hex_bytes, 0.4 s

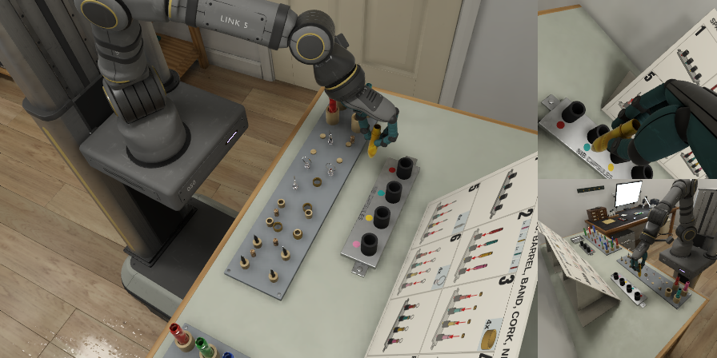R 109 643 543, -1 100 1, 87 1 -49, 7, tips 13 27 104, 20 48 105, 5 47 105. Base. Camera 1636, -9 80 59, 99 12 0

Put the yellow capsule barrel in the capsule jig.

52A9E38E2800800800FFF7F67EF7FF800800800800800800800800800
